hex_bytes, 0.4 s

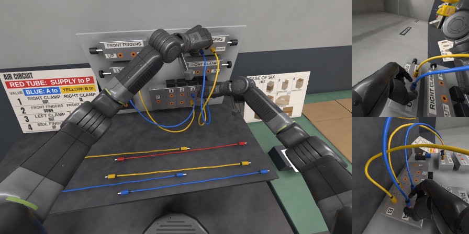R 144 480 581, -5 69 72, -100 -1 -7, 15, tips 14 26 125, 15 68 125, 6 44 68, -10 41 61, -22 39 55. L 104 252 582, 21 62 76, -85 50 -18, 17, tips 15 -24 124, 15 -66 125, 7 -45 68, -10 -41 61, -22 -40 55. Base. Head 0 48. Camera 620, 0 75 67, 100 0 0

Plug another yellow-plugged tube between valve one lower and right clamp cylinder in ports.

79A7F2671800800800DC380680E7FD8008008008017FD8058017FE81780B7FF80F79C810661800800800DBB8057E67FC8008008007F480281A80D81C8237FA7EA828800800800800800
